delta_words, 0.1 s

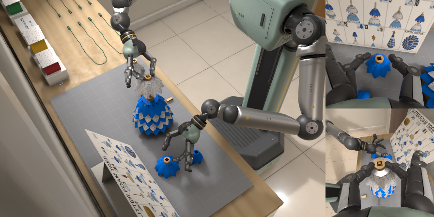R -104 911 852, 42 50 -76, -87 0 -49, 21, tips 0 -20 144, 23 83 143, 0 18 146, -23 77 145. L -22 1124 633, -69 50 -52, -60 -1 80, 41, tips 0 30 145, 23 -103 129, 0 -29 147, -23 -99 132. Base. Camera 1236, -4 80 60, 100 5 0

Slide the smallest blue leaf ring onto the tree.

R down 5 away 1 close 14t500515494i500505496m500478490r500501500 L left 1 down 3 near 1 open 1t500500500i500499500m500500500r500496496 B500500500
